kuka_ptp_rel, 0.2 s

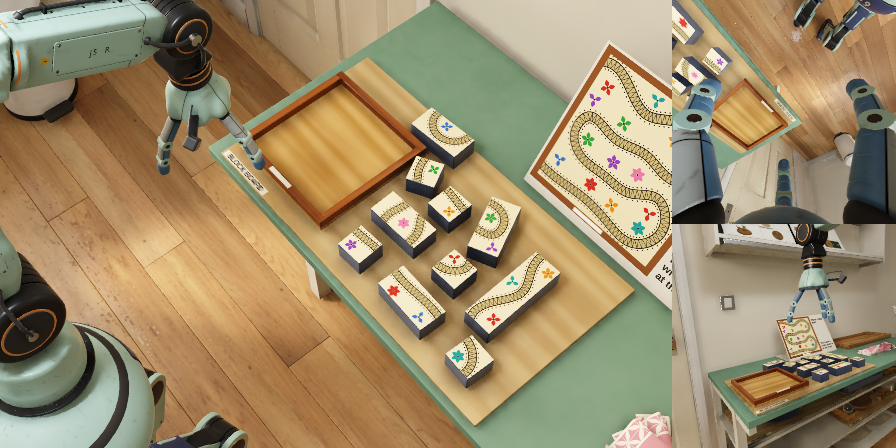R joints 18 -7 115 3 64 -109, 328 -101 315, 0 0 -100, 0 100 0, 142, tips 0 -82 147, 71 41 147, -71 41 147. Torso joints 265. Base. Camera -242 -713 1345, 43 31 -85, 49 -87 -7

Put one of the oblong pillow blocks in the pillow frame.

PTP_REL {A1 0.07, A2 -0.22, A3 0.20, A4 0.03, A5 -0.03, A6 -0.08}
SET_base({forward 16.9, left -17.9, turn_left -3.03})
